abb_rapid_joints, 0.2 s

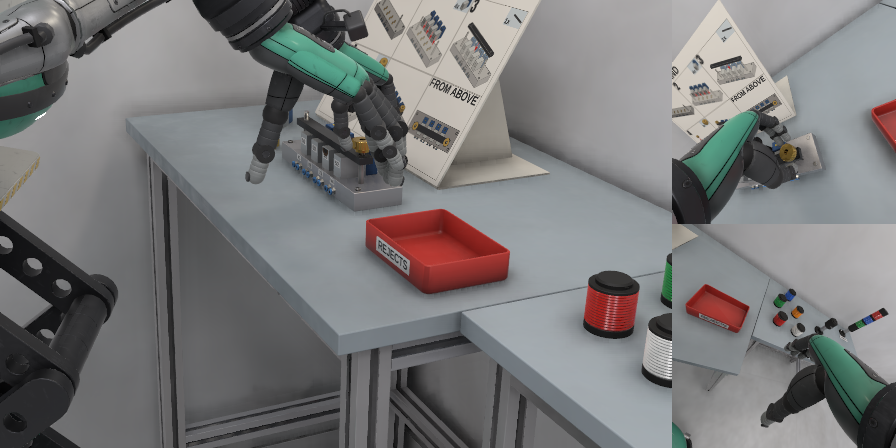R joints 86 73 -66 142 -115 80 -121, 410 -171 187, 0 0 -100, 99 17 0, 96, tips 15 -12 123, 21 106 124, 4 106 125, -13 107 122, -28 104 102. L joints 121 64 -124 130 53 -83 108, 461 256 90, 0 0 -100, -80 -61 0, 35, tips 15 -21 124, 24 -72 125, 7 -72 125, -10 -40 66, -21 -39 59. Torso joints 219. Camera 410 -1021 466, 1 93 -36, 100 -1 2
T_ROB_R: MoveAbsJ [85.7,73.3,-66.0,142.1,-114.8,80.1,-121.2], vmax, fine, tool0;
T_ROB_R: g_MoveTo 96.0;
T_ROB_R: Set_thumb [14.9,-12.0,123.1];
T_ROB_R: Set_index [21.1,105.6,124.2];
T_ROB_R: Set_middle [4.0,106.3,125.3];
T_ROB_R: Set_ring [-12.5,106.7,121.6];
T_ROB_R: Set_little [-28.2,104.4,102.2];
T_ROB_L: MoveAbsJ [121.4,63.5,-123.7,129.7,52.6,-83.3,108.1], vmax, fine, tool0;
T_ROB_L: g_MoveTo 35.3;
T_ROB_L: Set_thumb [14.9,-21.4,124.0];
T_ROB_L: Set_index [23.8,-71.8,124.9];
T_ROB_L: Set_middle [6.6,-71.6,125.3];
T_ROB_L: Set_ring [-10.3,-40.0,66.0];
T_ROB_L: Set_little [-21.2,-39.3,59.2];
Set_torso [218.8];

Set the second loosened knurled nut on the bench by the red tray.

T_ROB_R: MoveAbsJ [85.7,73.3,-66.0,142.1,-114.9,80.1,-121.1], vmax, fine, tool0;
T_ROB_L: MoveAbsJ [120.0,72.2,-122.5,132.0,48.4,-72.2,89.0], vmax, fine, tool0;
T_ROB_L: g_MoveTo 35.4;
T_ROB_L: Set_thumb [15.2,-22.1,124.0];
T_ROB_L: Set_middle [6.6,-71.5,125.3];
T_ROB_L: Set_ring [-10.4,-39.8,66.0];
T_ROB_L: Set_little [-20.8,-39.4,59.2];
